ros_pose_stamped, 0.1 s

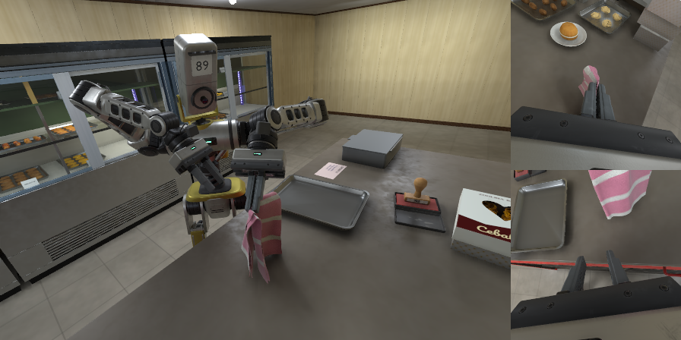R 452 75 129, 35 56 -75, 85 -52 0, 36. L 636 169 166, 76 -26 -60, -32 -95 0, 3. Camera 1039 165 445, -90 4 -44, 8 99 -8
right_pose: {position: {x: 0.4516, y: 0.0749, z: 0.1293}, orientation: {x: -0.817, y: -0.457, z: -0.307, w: 0.171}}
right_gripper: {position: 0.0358}
left_pose: {position: {x: 0.6358, y: 0.1689, z: 0.1659}, orientation: {x: 0.883, y: -0.143, z: 0.440, w: 0.073}}
left_gripper: {position: 0.0030}

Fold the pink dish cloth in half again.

right_pose: {position: {x: 0.4515, y: 0.0750, z: 0.1293}, orientation: {x: -0.818, y: -0.456, z: -0.306, w: 0.171}}
left_pose: {position: {x: 0.6357, y: 0.1689, z: 0.1659}, orientation: {x: 0.883, y: -0.143, z: 0.440, w: 0.073}}
left_gripper: {position: 0.0000}
